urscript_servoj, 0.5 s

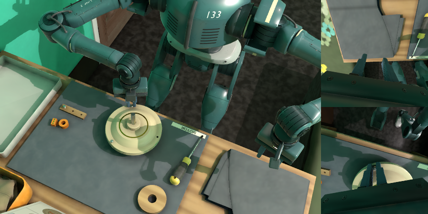R joints 75 40 -86 126 -102 93 56, 332 -119 70, -1 -1 -100, -49 87 0, 10. L joints 104 75 -95 110 -83 97 -159, 401 363 191, 0 0 -100, -26 -97 0, 40. Torso joints 330. Base. Camera 938 228 1104, -51 -20 -83, -42 91 4
servoj([1.3023, 0.7052, -1.4961, 2.2049, -1.7809, 1.6193, 0.9792]) # right
rq_move(232) # right
servoj([1.8171, 1.3007, -1.6495, 1.9255, -1.4504, 1.6965, -2.7712]) # left
rq_move(162) # left
set_torso([0.330])
set_base([0.000, 0.000, 0.0000])

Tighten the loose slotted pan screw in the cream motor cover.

servoj([1.3060, 0.7078, -1.5049, 2.2063, -1.7866, 1.6084, 1.0825]) # right
rq_move(221) # right
servoj([1.8161, 1.3014, -1.6502, 1.9270, -1.4514, 1.6949, -2.7706]) # left
